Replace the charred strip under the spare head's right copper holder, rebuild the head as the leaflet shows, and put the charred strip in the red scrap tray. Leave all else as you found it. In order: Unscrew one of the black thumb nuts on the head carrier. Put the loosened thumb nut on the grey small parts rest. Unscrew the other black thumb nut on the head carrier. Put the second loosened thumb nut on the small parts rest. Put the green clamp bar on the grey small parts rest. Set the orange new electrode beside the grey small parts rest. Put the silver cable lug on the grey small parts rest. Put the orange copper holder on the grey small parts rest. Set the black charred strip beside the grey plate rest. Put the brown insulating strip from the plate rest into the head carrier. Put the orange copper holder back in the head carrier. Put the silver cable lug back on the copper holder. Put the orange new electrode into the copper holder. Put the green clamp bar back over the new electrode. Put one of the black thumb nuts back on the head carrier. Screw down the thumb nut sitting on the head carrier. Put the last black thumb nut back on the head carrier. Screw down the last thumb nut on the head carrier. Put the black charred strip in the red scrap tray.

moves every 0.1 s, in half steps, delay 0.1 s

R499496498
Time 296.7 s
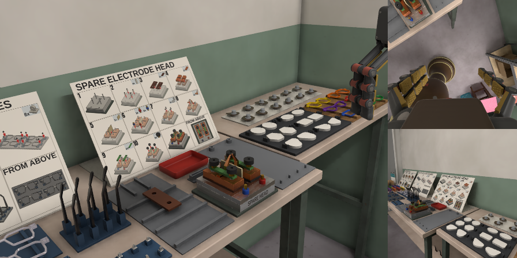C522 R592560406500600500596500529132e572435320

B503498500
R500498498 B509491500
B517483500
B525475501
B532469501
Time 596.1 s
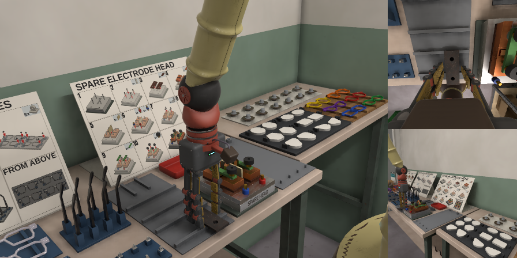C522 R505622424500600500574500567049e541463383

hold
hold
hold
hold
hold
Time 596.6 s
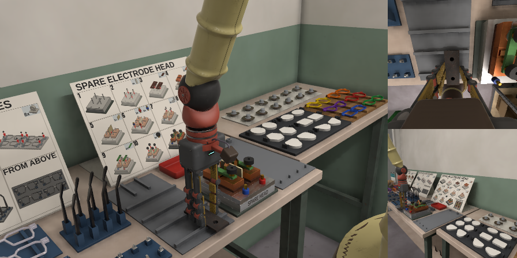C522 R505621424500600500574500567039e541463383

hold
hold
hold
R502488499
R502476499
R502462500500498500500
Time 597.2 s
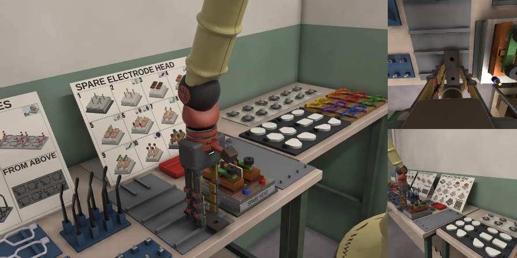C522 R505621424500600500574500567038e541462382

R501454504500496500500
R498444518500488500500
R493440535500476500500
R487440559500462500500
R485448577500450500500
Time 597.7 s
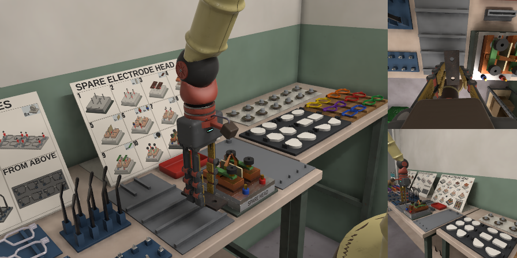C522 R504607429500600500564500577038e546456380

R482460586500444500500
R482472588500442500500
R483478591502440500500
R481484590502440500500
R482490588502440500500
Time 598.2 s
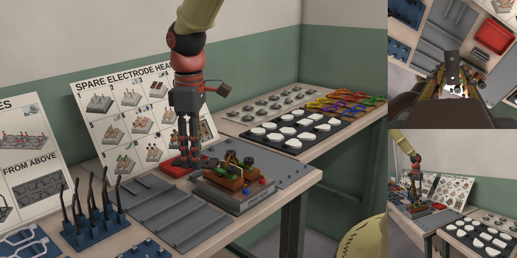C522 R499599451500600499521501598038e545459388

R482498588502440500500
R483504591501440502500
R483510591501440502500
R482518588501440502500
R483528582504444501500
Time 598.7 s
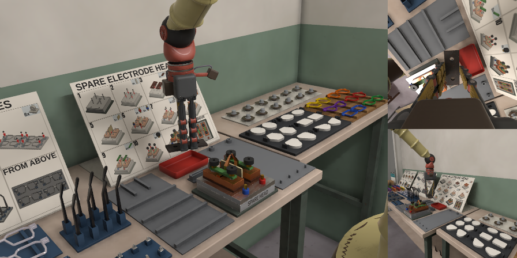C522 R494600476500600498465502594038e541472402

R488536565504454501500
R491540545502468500500
R496532524501482502500
R500522508
hold
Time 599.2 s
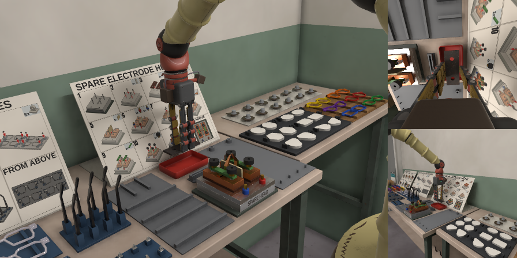C522 R490610492501600498433502575038e537488414

R503500497502500500500
hold
hold
hold
hold
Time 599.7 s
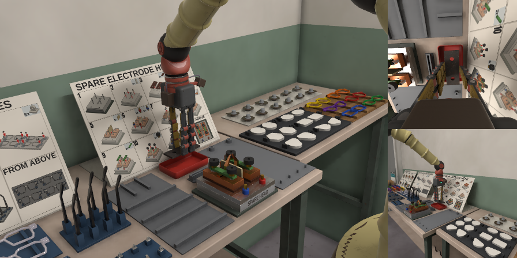C522 R490611492500600500433500574038e537488414

hold
hold
hold
R503494497
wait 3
R503504495
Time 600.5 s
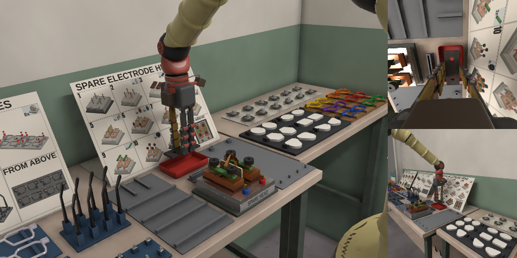C522 R490611492500600500433500574038e537488414

R504512493
R504518493500502500500
R503518497
R502526499
R502534499
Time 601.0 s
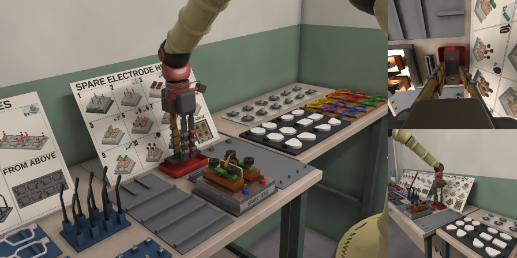C522 R491616491500600499434501575038e536490414

R505532497
R502522499
R502514499
R503510497
hold
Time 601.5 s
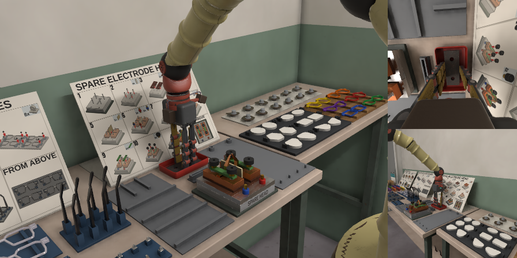C522 R491623491500600500434501575038e535495416

hold
R503498497500500500514
R503496497500500500506
hold
hold
hold
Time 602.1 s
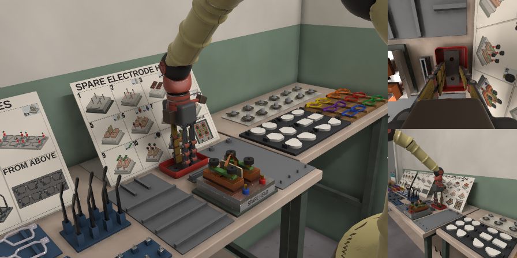C522 R491623491500600500434500575040e535495416

hold
hold
R502486499
R502474499
R502460499
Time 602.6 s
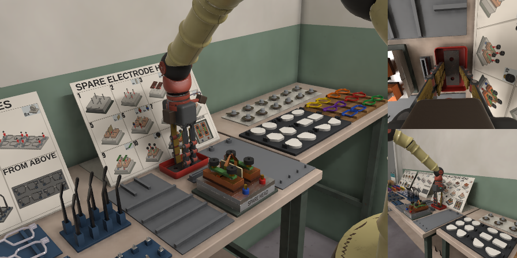C522 R491623491500600500434500575044e535494416

R502452499
R502438499
R505426497500500500540
R511406490500500500540
R521392481498500500540
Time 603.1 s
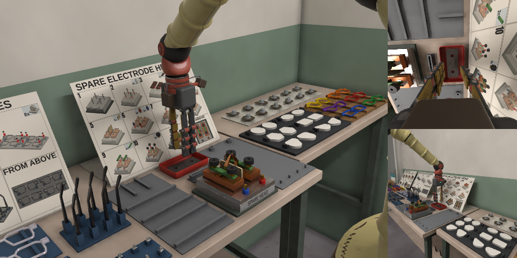C522 R491609491500600500434500575045e537486412

R536392464498500500540
R550406451500500500540
R554438443500500500540
R550470449498500500540
R536498464496500499540
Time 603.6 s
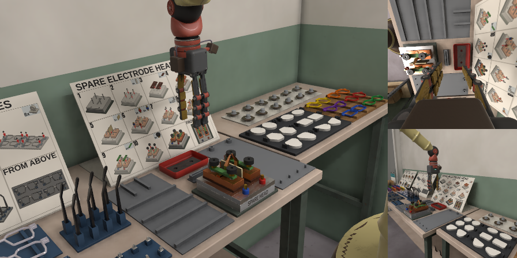C522 R500585481499600501434499575060e547465400

R519508482498500500540
R508508492499500498540
R503498497499500498540
R503494497500500500537
hold
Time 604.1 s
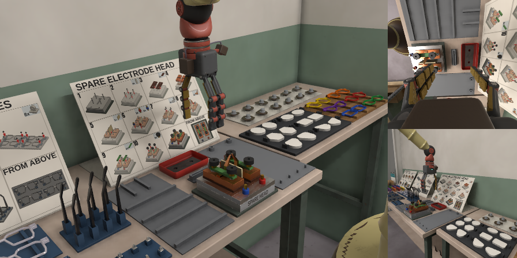C522 R505586476501600500434501575104e549462397

hold
hold
hold
hold
hold
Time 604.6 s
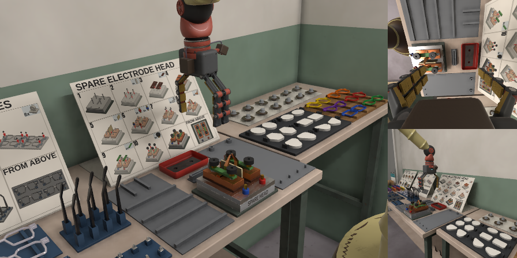C522 R505586475500600500434500575132e549462397

R502496499
hold
hold
hold
hold
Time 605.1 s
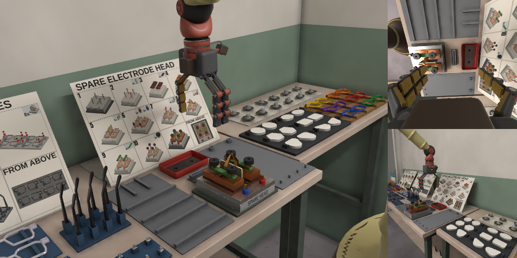C522 R505586476500600500434500575132e549462397

hold
hold
hold
hold
hold
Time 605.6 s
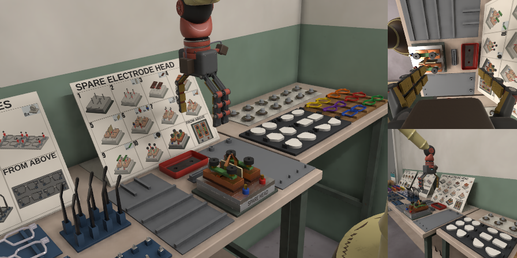C522 R505586476500600500434500575132e549462397

done
